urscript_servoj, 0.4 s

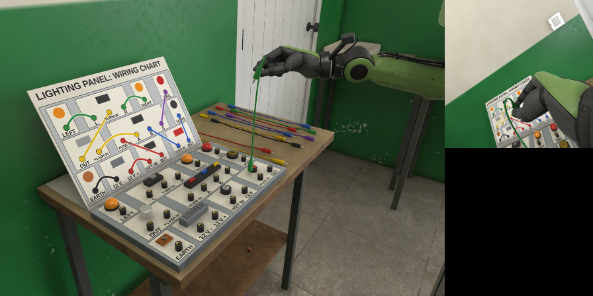R joints -27 15 129 -16 83, 441 -159 1115, 72 64 -28, 70 -68 23, 1, tips 16 36 124, 16 57 126, 7 45 63, -10 43 56. Torso joints 869. Camera 305 639 1332, 24 -85 -47, -96 -28 1
servoj([-0.4740, 0.2633, 2.2520, -0.2810, 1.4490])
rq_move(254)
set_thumb([0.016, 0.036, 0.124])
set_index([0.016, 0.057, 0.126])
set_middle([0.007, 0.045, 0.063])
set_ring([-0.010, 0.043, 0.056])
set_torso([0.869])

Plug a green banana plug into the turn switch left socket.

servoj([-0.4581, 0.1358, 2.1983, -0.2673, 1.3548])
rq_move(255)
set_thumb([0.018, 0.050, 0.119])
set_index([0.019, 0.042, 0.121])
